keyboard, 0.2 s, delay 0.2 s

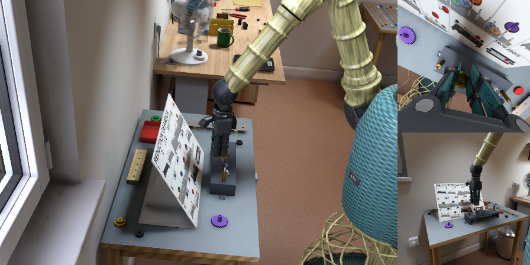R 138 976 1364, 1 100 0, -15 0 99, 22. Camera 1123, 4 55 83, 100 -7 0

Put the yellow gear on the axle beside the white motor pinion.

> f4 w1 e4 x5
